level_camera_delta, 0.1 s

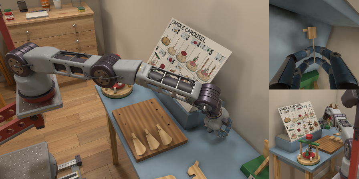R 366 668 570, 47 87 17, 68 -48 55, 0, tips 18 -6 145, 18 6 146, -18 8 146, -18 -5 146. Base. Camera 727, 0 62 79, 100 0 0

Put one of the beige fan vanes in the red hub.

R482469492500500500501t500514492i500478487m500476487r500524486 B500500500
